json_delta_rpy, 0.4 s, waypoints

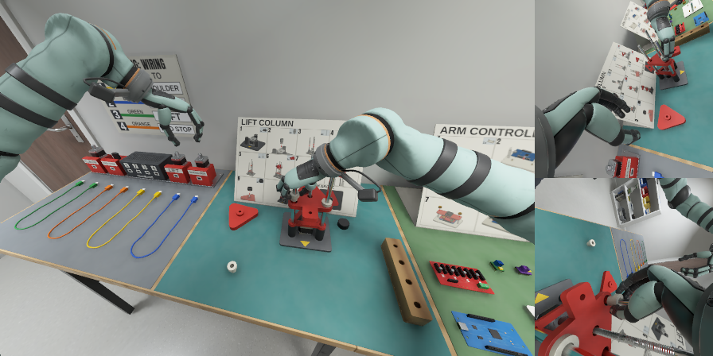R 511 41 176, 41 12 -90, -28 96 0, 18, tips 12 22 104, 20 53 105, 5 53 105. L 530 303 293, 0 0 -100, -68 73 0, 32, tips 13 -17 105, 20 -62 105, 5 -62 105. Base. Camera 191 22 465, 77 20 -60, 22 -97 -4

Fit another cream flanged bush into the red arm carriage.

{"right": {"position": {"x": 0.0, "y": 0.0, "z": -10.0}, "grip": 0.03, "thumb": {"thumb_x": 0.1, "thumb_y": 8.1, "thumb_z": -1.9}, "index": {"index_x": 0.4, "index_y": -0.6, "index_z": 0.3}, "middle": {"middle_x": -0.2, "middle_y": -5.6, "middle_z": -2.2}}, "left": {"position": {"x": -0.4, "y": -0.2, "z": 0.5}, "thumb": {"thumb_x": 0.1, "thumb_y": 0.1, "thumb_z": 0.0}, "index": {"index_x": 0.2, "index_y": -0.3, "index_z": -0.2}, "middle": {"middle_x": -0.1, "middle_y": 0.6, "middle_z": 0.2}}, "base": {"forward": 0.5, "left": 0.2, "turn_left": 0.0}}
